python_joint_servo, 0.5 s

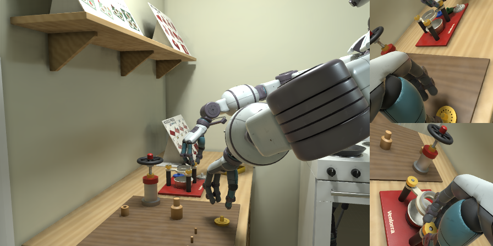R joints 97 50 -99 90 99 -39 -25, 750 -199 116, -1 -1 -100, 54 84 -1, 17, tips 20 39 153, 34 75 155, 9 76 154. L joints 80 62 -94 129 34 -51 51, 528 151 86, 0 1 -100, -85 53 0, 40, tips 21 -28 153, 34 -88 154, 9 -88 154. Torso joints 524. Base. Camera 282 1089 457, 37 -92 -12, -93 -37 -1
right.servo_j([1.685, 0.873, -1.736, 1.563, 1.732, -0.681, -0.438])
right.gripper.move(0.017)
right.move_thumb(0.020, 0.039, 0.153)
right.move_index(0.034, 0.075, 0.155)
right.move_middle(0.009, 0.076, 0.154)
left.servo_j([1.401, 1.091, -1.637, 2.252, 0.596, -0.885, 0.892])
left.gripper.move(0.040)
left.move_thumb(0.021, -0.028, 0.153)
left.move_index(0.034, -0.088, 0.154)
left.move_middle(0.009, -0.088, 0.154)
torso.move(0.524)
base.move(0.000, 0.000, 0.000)

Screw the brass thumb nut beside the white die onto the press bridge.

right.servo_j([1.671, 0.903, -1.738, 1.736, 1.028, -0.720, 0.616])
right.gripper.move(0.002)
right.move_thumb(0.024, 0.052, 0.149)
right.move_index(0.033, 0.069, 0.152)
right.move_middle(0.009, 0.073, 0.152)
left.servo_j([1.401, 1.092, -1.637, 2.252, 0.596, -0.884, 0.892])
left.move_index(0.034, -0.087, 0.154)
